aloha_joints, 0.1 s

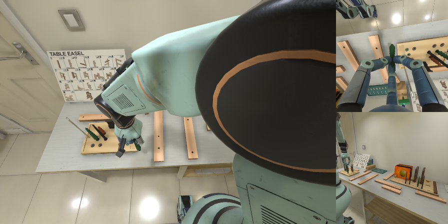R joints -54 20 113 -7 43 2, 255 357 199, 0 0 -100, 54 84 0, 6, tips 0 -10 146, 10 6 146, -10 5 146. Torso joints 302. Base. Camera 40 213 742, 54 3 -84, 5 -100 0
[-0.941, 0.352, 1.980, -0.118, 0.754, 0.027, 0.04, 0.000, -0.010, 0.146, 0.010, 0.006, 0.146, -0.010, 0.005, 0.146, 0.302, 0.000, 0.000, 0.000]

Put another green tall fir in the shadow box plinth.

[-0.999, 0.444, 1.830, -0.108, 0.810, 0.073, 0.00, 0.000, 0.005, 0.138, -0.010, -0.003, 0.133, 0.009, -0.006, 0.133, 0.302, 0.000, 0.000, 0.000]
